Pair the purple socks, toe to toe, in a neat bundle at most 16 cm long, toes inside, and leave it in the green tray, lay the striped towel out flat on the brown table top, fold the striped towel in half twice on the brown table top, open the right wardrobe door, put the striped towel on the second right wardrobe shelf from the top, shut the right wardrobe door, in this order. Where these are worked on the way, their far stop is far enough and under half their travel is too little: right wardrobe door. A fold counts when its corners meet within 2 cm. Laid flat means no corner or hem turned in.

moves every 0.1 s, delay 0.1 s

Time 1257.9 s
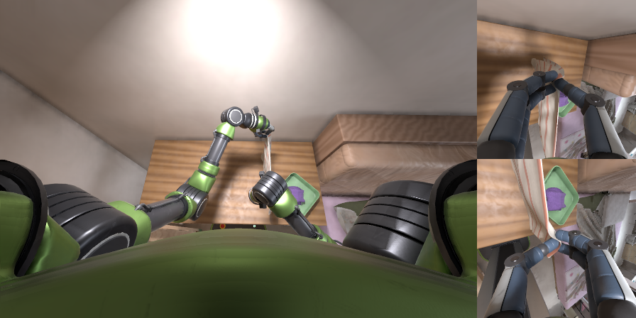C566 R531673281552585508585448500000t500495642i512507644m488507644e574649221 L528674358542589518591458496000t500505644i512493646m488494646e453650272 E500566

hold
hold
hold
hold
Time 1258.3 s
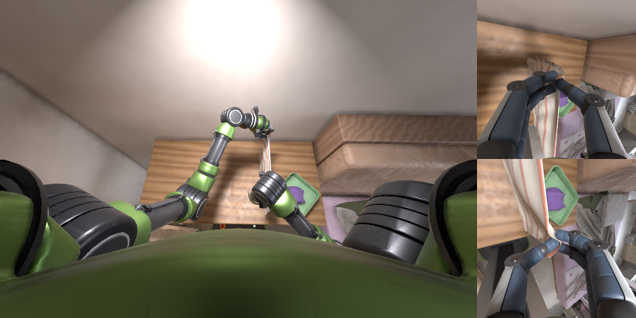C566 R531674281553585508585447500000t500495642i512507644m488507644e575649221 L528674358542589518590458496000t500505644i512493646m488494646e453650272 E500566

hold
hold
hold
hold
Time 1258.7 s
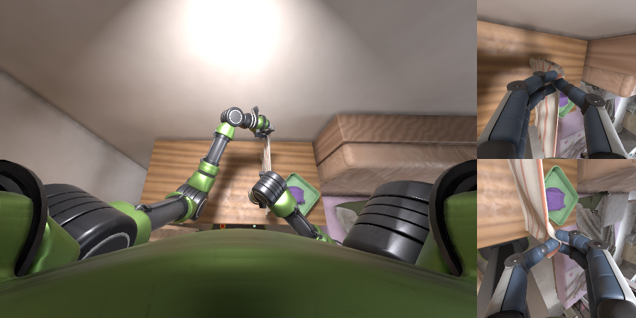C566 R531674281553585508585447500000t500495642i512507644m488507644e574649221 L528674358542589518590458496000t500505644i512493646m488494646e453650272 E500566

hold
hold
hold
hold
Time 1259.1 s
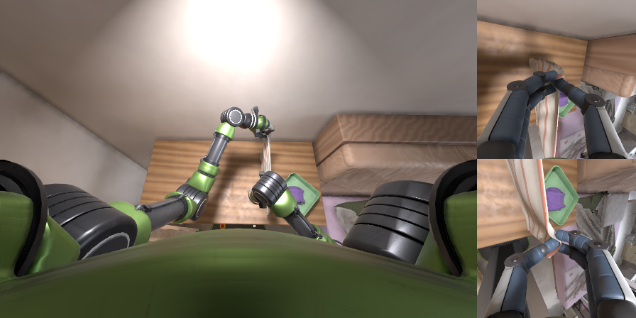C566 R531674281553585508585447500000t500495642i512507644m488507644e574649221 L528674358542589518590458496000t500505644i512493646m488494646e453650272 E500566

hold
hold
hold
hold
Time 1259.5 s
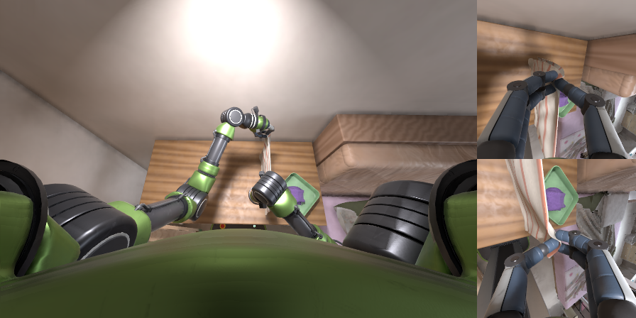C566 R531674281553585508585447500000t500495642i512507644m488507644e574649221 L528674358542589518590458496000t500505644i512493646m488494646e453650272 E500566

hold
hold
hold
hold
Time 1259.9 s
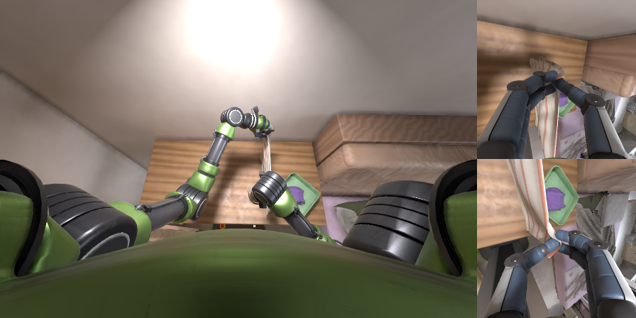C566 R531674281553585508585447500000t500495642i512507644m488507644e574649221 L528674358542589518590458496000t500505644i512493646m488494646e453650272 E500566

hold
hold
hold
hold
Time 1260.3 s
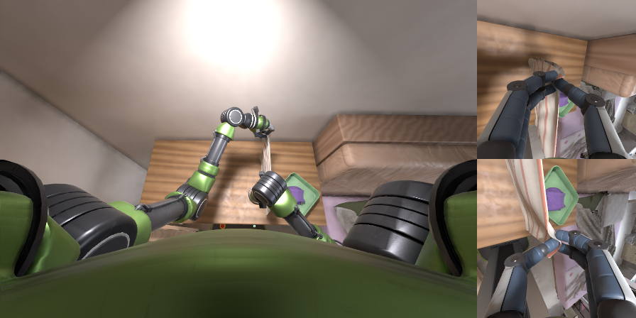C566 R531674281553585508585447500000t500495642i512507644m488507644e574649221 L528674358542589518590458496000t500505644i512493646m488494646e453650272 E500566

hold
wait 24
R497502498 L497501498
R495506498501500501500 L494504498
R492511498 L490509498
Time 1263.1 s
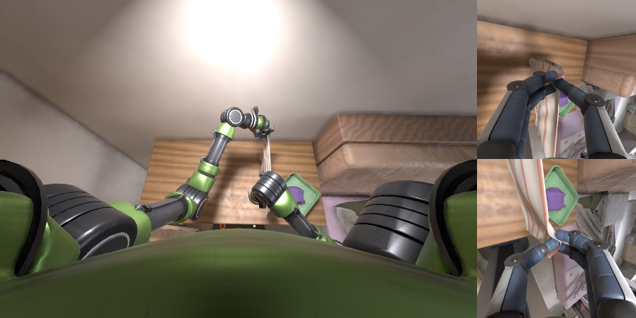C566 R531674281553585508585447500000t500495642i512507644m488507644e574649221 L528674358542589518591458496000t500505644i512493646m488494646e453650272 E500566

R490515498500500502500 L487513498
R488517497500500503500 L485516497
R486519497500499503500 L483517497
R484519496500499504500 L481517497499499500500
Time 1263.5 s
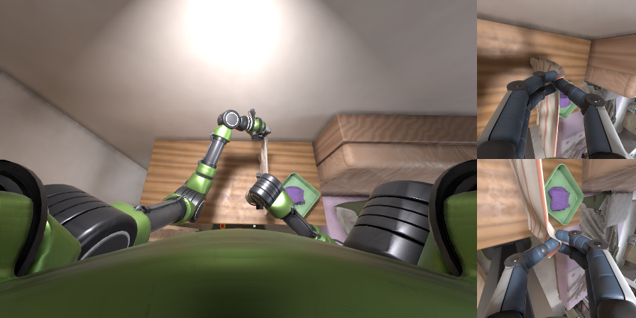C566 R528679281551586508586449500000t500495642i512507644m488507644e576648221 L524679358542589518590458496000t500505644i512493646m488494646e451650270 E500566

R483519496500499504500 L479517497
R482518496500499504500 L478516497
R481518497500499504500 L478515497500500500500
R480517497500499504500 L478516498
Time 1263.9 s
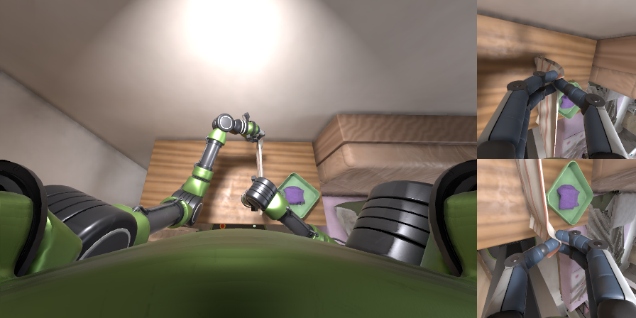C566 R523685280548588509588452501000t500495642i512507644m488507644e577648223 L518684357542589517590458497000t500505644i512493646m488494646e449651268 E500566

R478517497500499504500 L477516498
R478515497500499505500 L477516498500500499500
R477514497500499505500 L477514498
R477513497500499505500 L477513498
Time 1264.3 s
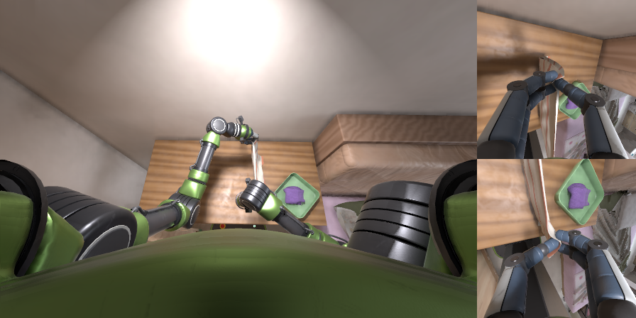C566 R516690279544589509590456502000t500495642i512507644m488507644e577649225 L511689357543589517590457497000t500505644i512493646m488494646e446652265 E500566

R476512497499499505500 L477512498
R476511497499498504500 L477512497
R476510497499498505500 L476511496
R476509497499498505500 L475509496
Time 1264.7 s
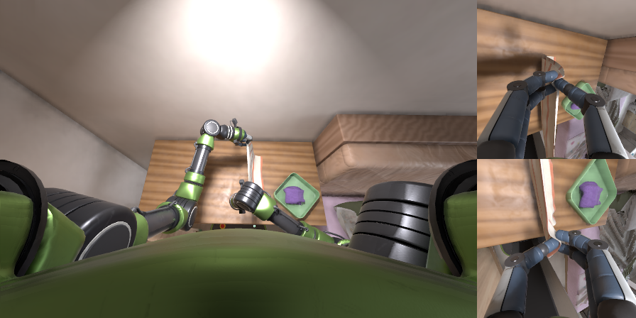C566 R509694279539591509592460504000t500495642i512507644m488507644e575650228 L504693356543588517590457497000t500505644i512493646m488494646e444653263 E500566

R476508496499499505500 L474507495
R475506496498499504500 L474505495
R474503497499499505500 L474504495
R475502497499499504500 L474502495
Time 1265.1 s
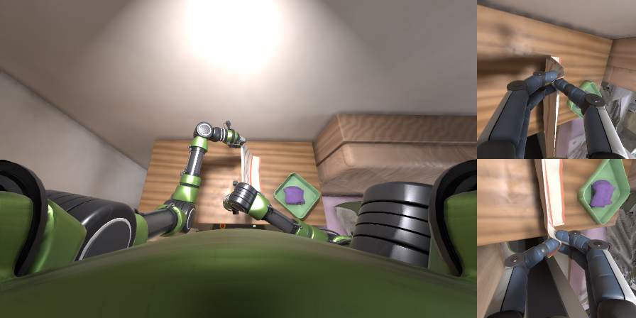C566 R501696278535593508593465505000t500495642i512507644m488507644e572651231 L496695355543588517590457497000t500505644i512493646m488494646e443653261 E500566

R475502496499499505500 L474501495
R475502495499499505500 L474500495
R474501495499498505500 L475500496
R473501496499498505500 L474500495
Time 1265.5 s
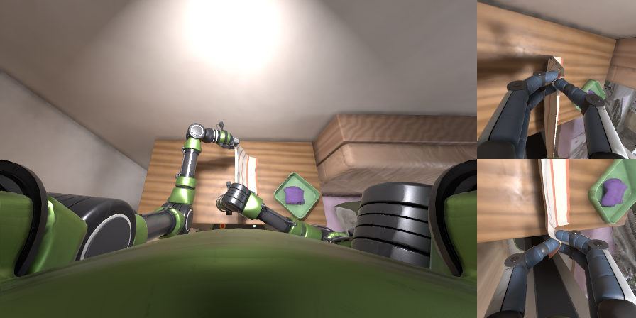C566 R493697277530595508595469507000t500495642i512507644m488507644e569652234 L488696354543588518590457497000t500505644i512493646m488494646e441654258 E500566

R473501496499498504500 L473500495
R472501497499499504500 L473500496
R472501496499499504500 L473499497
R473501497499499505500 L475499498
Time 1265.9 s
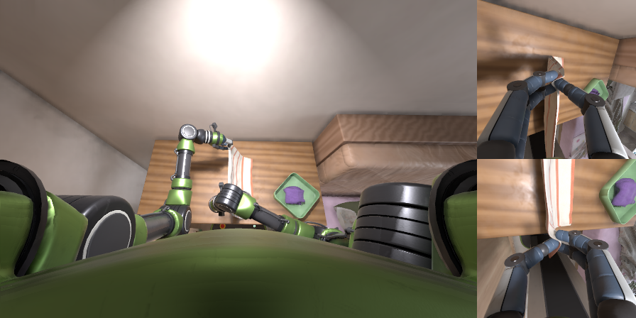C566 R484698276526596507596474509000t500495642i512507644m488507644e565653237 L480696353543588518590457497000t500505644i512493646m488494646e440654257 E500566

R476500498 L477499498
R480499498499499504500 L480500498
R485498498 L485500498
R491499498 L490500498
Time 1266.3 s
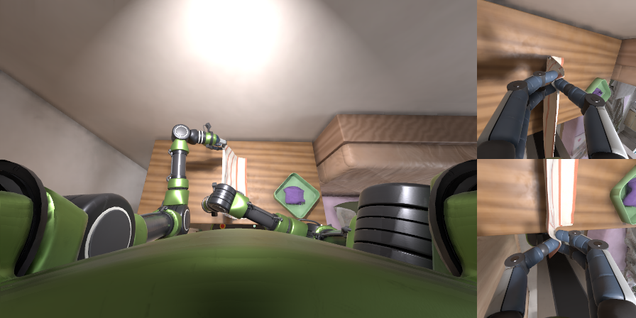C566 R477698276522597507597478510000t500495642i512507644m488507644e560654240 L473696353543588518590457497000t500505644i512493646m488494646e439654257 E500566

R495499499
hold
hold
hold
hold
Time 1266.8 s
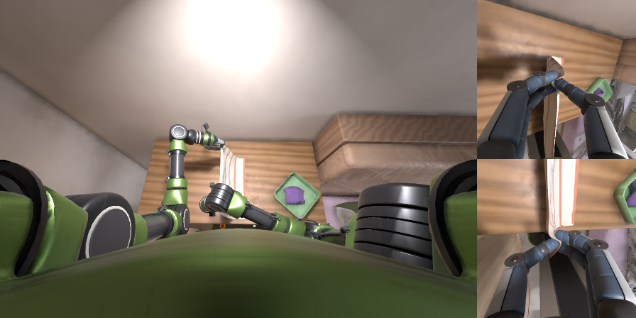C566 R475698276521598506597479510000t500495642i512507644m488507644e559654241 L471696352543589517590457497000t500505644i512493646m488494646e439654257 E500566

hold
L501499499
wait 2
R498502498500500501500 L499502499
R494505498500500503500 L495506499
R489511497500499505500 L491511499500501499500
R485515497499499506500 L487515500
R481519497499499508500 L483520498
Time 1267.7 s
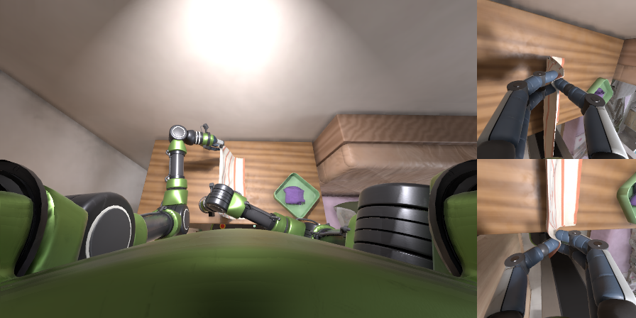C566 R473699275519598506598481511000t500495642i512507644m488507644e559654241 L470698352543588517590457497000t500505644i512493646m488494646e439654257 E500566

R479522497499499509500 L480523497
R479524497499499510500 L478525496
R479525496499499510500 L478526496
R478525495499499509500 L478527496
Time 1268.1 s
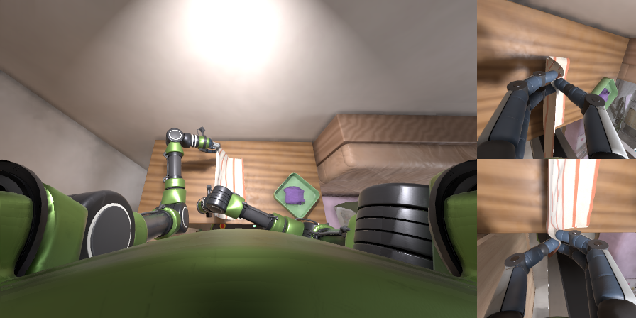C566 R467706275510599505599489512000t500495642i512507644m488507644e558654241 L464705352544588517590456496000t500505644i512493646m488494646e438654258 E500566

R478525495499499508500 L478527497
R477526495499499505500 L478526497501501500500
R477526496499499502500 L478525497
R477526496500499500500 L478525497
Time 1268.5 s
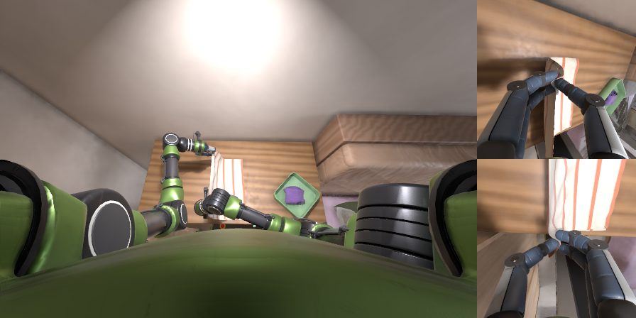C566 R460714274502600504599498513000t500495642i512507644m488507644e556655242 L457713351544588517589456496000t500505644i512493646m488494646e436653260 E500566

R477526496500499498500 L479526497501501500500
R477526496500499498500 L479527497
R477527496500499498500 L480528497501501500500
R479527497500499498500 L480527498
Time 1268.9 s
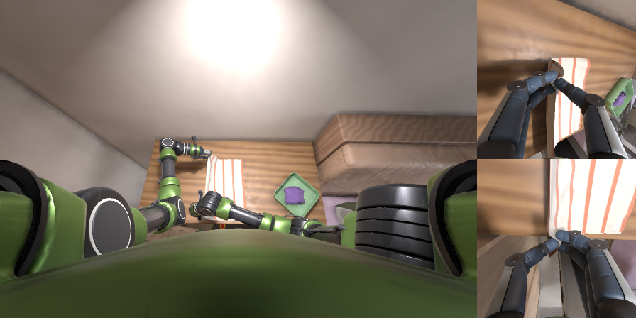C566 R452722273503600504599496514000t500495642i512507644m488507644e549655245 L450722350545588517589455494000t500505644i512493646m488494646e434653263 E500566

R479527497500500497500 L481526498
R479526497500499495500 L481525498501500500500
R478525496500499493500 L481526497501501499500
R478525496500499490500 L479526497
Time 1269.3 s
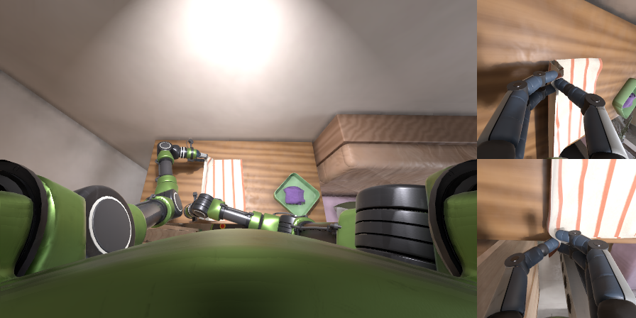C566 R446731272507600504599493515000t500495642i512507644m488507644e539654247 L444730350546587518589455494000t500505644i512493646m488494646e431651269 E500566

R479524496501499489500 L479526497
R480523496501499489500 L480524498
R483522496501499490500 L482522498500500500500
R486518496501499492500 L486517498
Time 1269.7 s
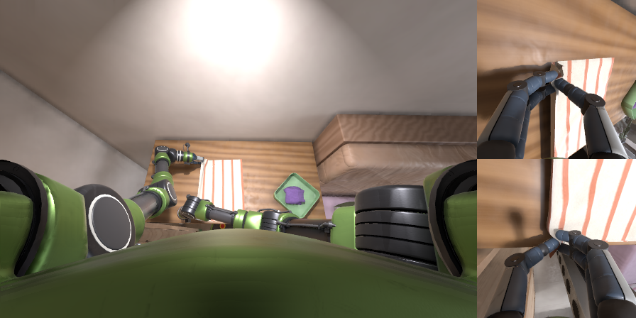C566 R439739271518598504597481516000t500495642i512507644m488507644e525651251 L438739349547586518588454493000t500505644i512493646m488494646e425647277 E500566

R490513497501500494500 L490513497
R494507498500500496500 L494507498500500500500
R497503498
hold
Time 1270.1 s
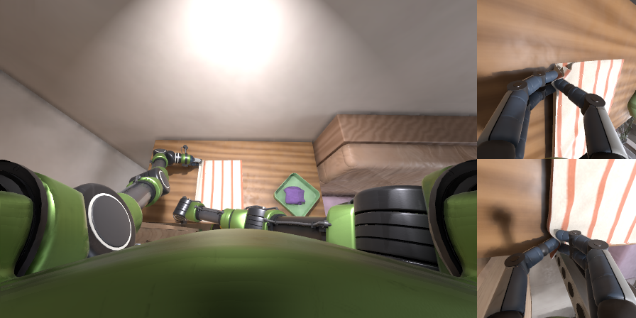C566 R436744271526596505595473516000t500495642i512507644m488507644e513646253 L434744349547586518588453493000t500505644i512493646m488494646e420643285 E500566

hold
hold
hold
hold
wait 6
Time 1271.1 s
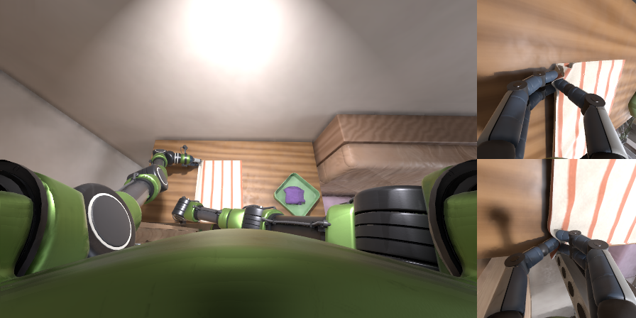C566 R435744271527596505595473516000t500495642i512507644m488507644e512646253 L433744349547586518588453493000t500505644i512493646m488494646e418641287 E500566

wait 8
R498499499t500514493i500488495m500488495 L499498498t500479488i500517492m500518491
R496498499t500506498i500495498m500495498 L497498498t500488493i500510495m500511495
R493499499t500489502i500509501m500509501 L495498498t500507499i500494499m500494499
R492499499t500488503i500508502m500509502 L494498498t500507501i500496500m500496500
R491498499t500479503i500517502m500517502 L493497498t500516501i500486501m500486500
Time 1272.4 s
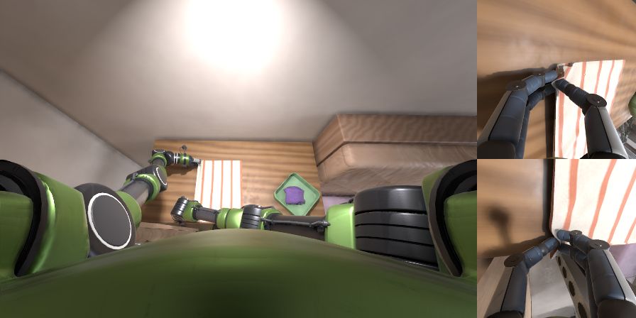C566 R434744271527596504595473516002t500491643i512510645m488510644e510645253 L432744349547586518588453493000t500507644i512492645m488492646e418641287 E500566

R490496500t500491503i500507502m500507502 L492495497t500509502i500493502m500492501
R490494499t500491501i500509501m500509501 L490493497t500512501i500488501m500487501
R488491499i500505500 L490492497t500509500i500491500m500491500
R489484498 L490485495t500507500
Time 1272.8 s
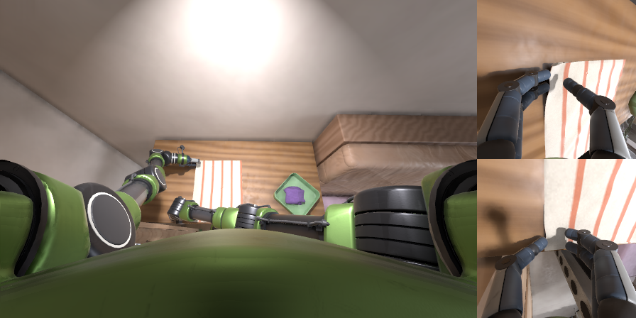C566 R430743271527596504595473516028t500476646i512522647m488522647e506643254 L429743348547586518588453493023t500521646i512481647m488480647e417641286 E500566

R489475499 L490477493
R489469499 L489470490
R490468500 L490469488
R493476500 L493476491
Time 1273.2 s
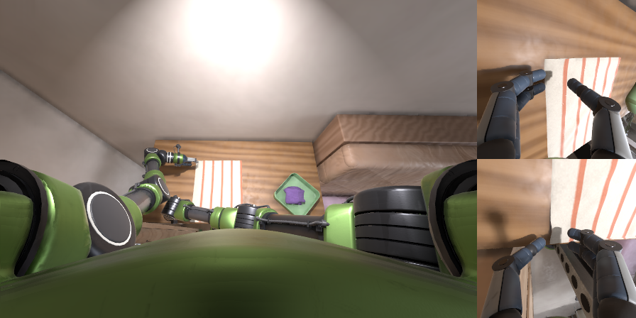C566 R427736270527596505595473516034t500474645i512525647m488525647e506643254 L425736346547586518588453493033t500526645i512475646m488475646e420646278 E500566

L496486494
R499494500
hold
hold
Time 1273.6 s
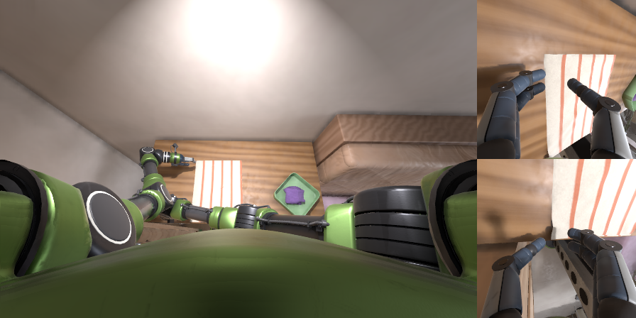C566 R425732271527596505595473516034t500474645i512525647m488525647e506643254 L424732345547586518588453493034t500526645i512475646m488475646e422648273 E500566

hold
hold
hold
R502499498
L502499499
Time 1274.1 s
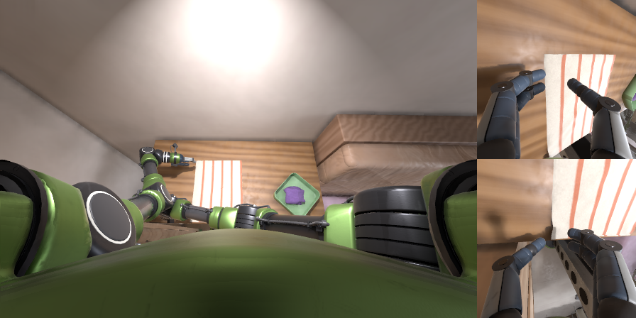C566 R425732271527596505595473516034t500474645i512525647m488525647e506643254 L424732345547586518588453493034t500526645i512475646m488475646e422648273 E500566

hold
hold
hold
hold
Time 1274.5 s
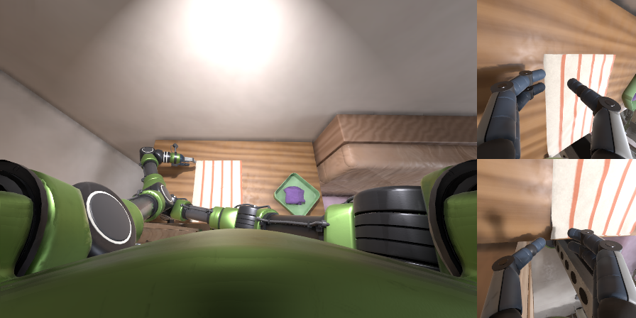C566 R425731271527596505595473516034t500474645i512525647m488525647e506643254 L424732345547586518588453493034t500526645i512475646m488475646e422648273 E500566

R508499500501499501500
R516499501501497503500i500499500
R527499504501495505500
R536499507501493506500m500499500
R545499510502492507500
